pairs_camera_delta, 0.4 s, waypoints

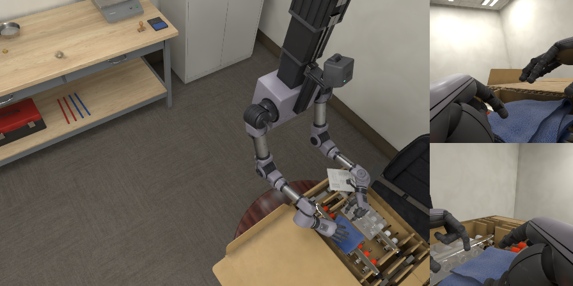R 618 428 1707, 53 20 82, 77 30 -57, 65, tips 21 34 125, 26 102 125, 5 127 121, -19 131 110, -43 116 93. L 733 397 1768, -47 83 32, -20 -45 87, 34, tips 15 -11 124, 23 -77 126, 5 -43 74, -11 -40 66, -27 -38 60. Base. Camera 1735, 8 -57 -82

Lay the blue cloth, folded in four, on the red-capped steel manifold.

R: position x=+0 y=+0 z=+0 grip=-1 thumb thumb_x=+0 thumb_y=+0 thumb_z=+0 index index_x=+0 index_y=+0 index_z=+0 little little_x=+0 little_y=+1 little_z=-1 | L: position x=-3 y=+10 z=+11 rotation rx=+0.0 ry=+0.0 rz=+0.0 grip=-3 thumb thumb_x=+0 thumb_y=-5 thumb_z=+0 index index_x=+0 index_y=+2 index_z=+0 middle middle_x=+0 middle_y=+0 middle_z=+1 ring ring_x=+0 ring_y=+0 ring_z=+1 little little_x=+0 little_y=-1 little_z=+0 | base forward=+0 left=+0 turn_left=+0.0
